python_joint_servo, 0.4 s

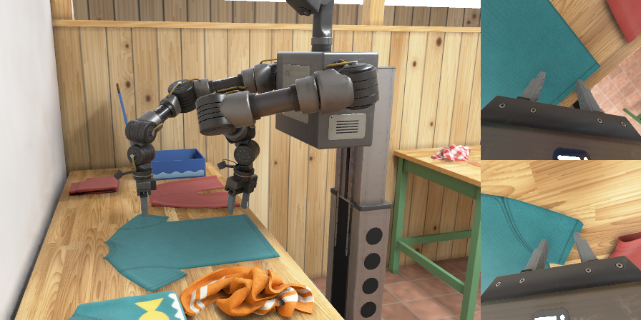R joints 80 20 -112 64 -63 3 -43, 598 -242 34, 0 0 -100, -1 -100 0, 50. L joints 79 -17 -116 108 -66 -28 -24, 293 -99 65, 11 -19 -98, -84 -55 2, 60. Torso joints 816. Base. Camera 675 1298 590, -26 -93 -24, -96 27 0
right.servo_j([1.395, 0.353, -1.962, 1.114, -1.095, 0.044, -0.753])
right.gripper.move(0.050)
left.servo_j([1.378, -0.302, -2.018, 1.889, -1.144, -0.493, -0.420])
left.gripper.move(0.060)
torso.move(0.816)
base.move(0.000, 0.000, 0.000)

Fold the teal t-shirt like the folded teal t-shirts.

right.servo_j([1.386, 0.347, -1.965, 1.104, -1.086, 0.043, -0.756])
left.servo_j([1.261, -0.377, -1.993, 1.767, -1.177, -0.585, -0.506])
left.gripper.move(0.052)
torso.move(0.815)
